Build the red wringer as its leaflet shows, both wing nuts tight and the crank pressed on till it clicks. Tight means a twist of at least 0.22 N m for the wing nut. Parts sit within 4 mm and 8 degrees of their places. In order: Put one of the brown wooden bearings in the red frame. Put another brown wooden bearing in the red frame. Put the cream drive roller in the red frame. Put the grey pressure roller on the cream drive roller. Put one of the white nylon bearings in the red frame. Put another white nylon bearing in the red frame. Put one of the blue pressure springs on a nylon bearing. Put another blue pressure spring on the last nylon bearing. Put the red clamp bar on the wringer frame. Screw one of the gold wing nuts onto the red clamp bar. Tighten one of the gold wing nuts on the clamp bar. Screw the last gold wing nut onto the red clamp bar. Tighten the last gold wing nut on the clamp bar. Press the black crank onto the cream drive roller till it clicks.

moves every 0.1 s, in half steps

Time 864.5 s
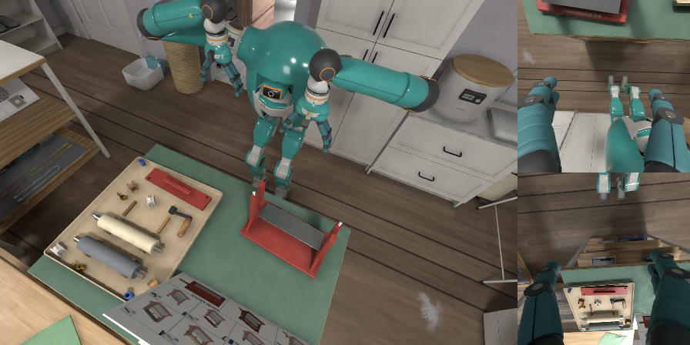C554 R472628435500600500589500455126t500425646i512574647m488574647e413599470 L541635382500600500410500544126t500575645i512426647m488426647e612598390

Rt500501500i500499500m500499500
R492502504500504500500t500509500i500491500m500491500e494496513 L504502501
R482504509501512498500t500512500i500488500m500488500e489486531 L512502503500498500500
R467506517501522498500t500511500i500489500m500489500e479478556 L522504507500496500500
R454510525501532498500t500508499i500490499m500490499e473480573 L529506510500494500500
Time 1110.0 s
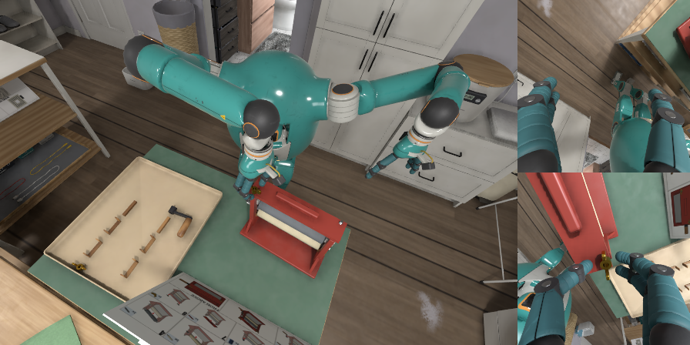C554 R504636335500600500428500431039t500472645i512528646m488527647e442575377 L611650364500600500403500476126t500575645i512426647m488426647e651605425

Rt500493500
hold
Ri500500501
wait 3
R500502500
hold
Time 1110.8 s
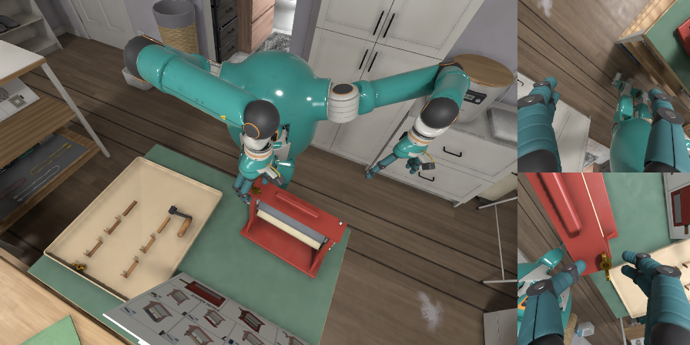C554 R504636335500600500428500431051t500465645i512534647m488533647e442575377 L611650364500600500403500476126t500575645i512426647m488426647e651605425

hold
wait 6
R499500502500460500500
R499500502500420500500e492516490
R497500501500408500500
R497500501500406500500
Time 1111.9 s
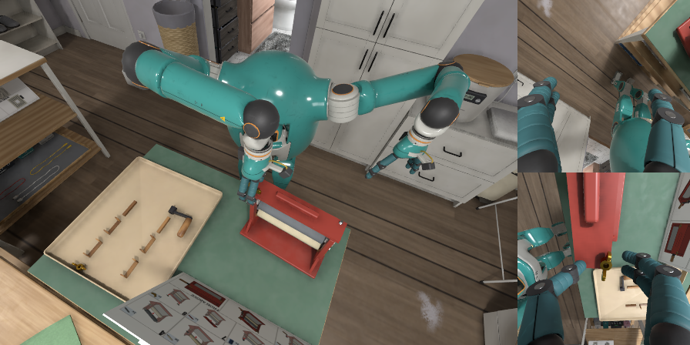C554 R504636335500600500467500406051t500465645i512534647m488533647e440578375 L611650364500600500403500476126t500575645i512426647m488426647e651605425

R497500501500406500500e491520489
R497500501500404500500
R497500501500404500500
R498502499502406501500e496522488
R498500499502406501500
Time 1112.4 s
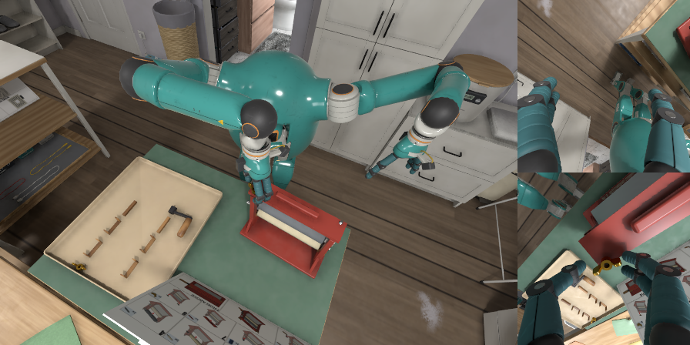C554 R503636335500600500554500416051t500465645i512534647m488533647e438584372 L611650364500600500403500476126t500575645i512426647m488426647e651605425

R498500499500406500500e497518491
R499500497500406500500
R499500497500404500500
R499500497500404500500e498516492
R499500497500406500500
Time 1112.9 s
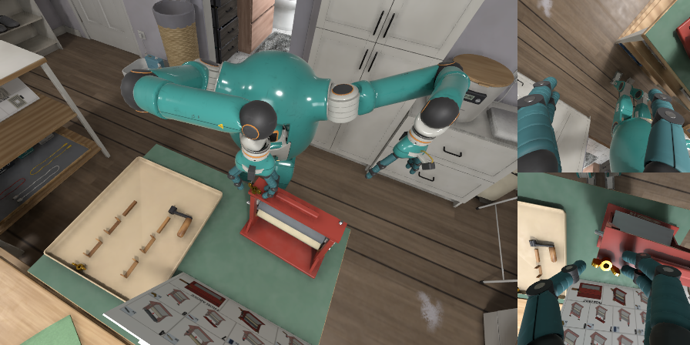C554 R503636335500600500599500490051t500465645i512534647m488533647e437590369 L611650364500600500403500476126t500575645i512426647m488426647e651605425

R501500498500406500500
R501502498502404501500
R501500498500406500500e503514492
R501500498500412500500
R501500498500446500500
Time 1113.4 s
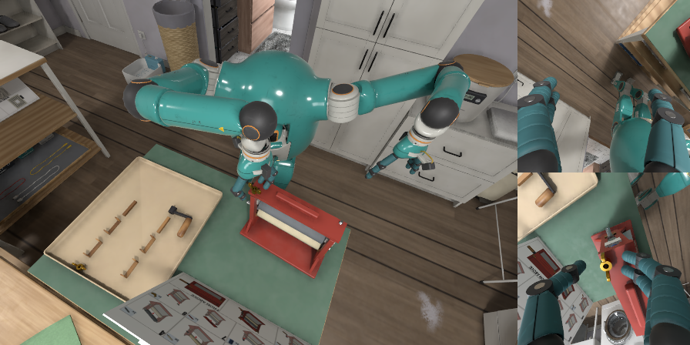C554 R503636335500600500571500571051t500465645i512534647m488533647e438595366 L611650364500600500403500476126t500575645i512426647m488426647e651605425

R501500498500482500500
hold
hold
Rt500504500i500495500m500496500
Rm500495500
Rt500505500i500494500m500495500
